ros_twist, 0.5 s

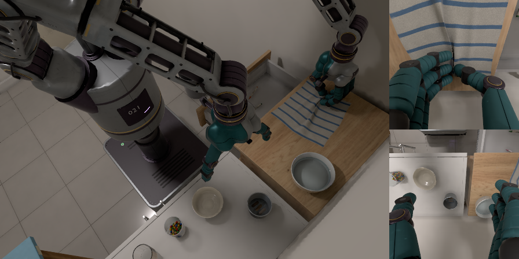R 643 113 404, 0 0 -100, 0 100 0, 202, tips 0 -119 232, 37 116 235, 0 116 235, -37 116 235. L 654 664 173, 1 0 -100, -100 0 -1, 3, tips 0 13 227, 37 -17 232, 0 -18 232, -37 -16 232. Camera 924 -135 1220, -46 22 -86, 65 74 -15

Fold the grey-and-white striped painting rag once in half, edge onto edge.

right_twist: {linear: {x: 0.000, y: 0.000, z: 0.000}, angular: {x: 0.00, y: 0.00, z: 0.00}}
right_gripper: {position: 0.202}
right_thumb: {thumb_x: 0.000, thumb_y: 0.000, thumb_z: 0.000}
right_index: {index_x: 0.000, index_y: 0.000, index_z: 0.000}
right_middle: {middle_x: 0.000, middle_y: 0.000, middle_z: 0.000}
right_ring: {ring_x: 0.000, ring_y: 0.000, ring_z: 0.000}
left_twist: {linear: {x: 0.000, y: 0.000, z: 0.004}, angular: {x: 0.00, y: 0.00, z: 0.00}}
left_gripper: {position: 0.000}
left_thumb: {thumb_x: 0.000, thumb_y: -0.008, thumb_z: -0.001}
left_index: {index_x: 0.000, index_y: 0.010, index_z: 0.000}
left_middle: {middle_x: 0.000, middle_y: 0.011, middle_z: 0.000}
left_ring: {ring_x: 0.000, ring_y: 0.010, ring_z: 0.000}
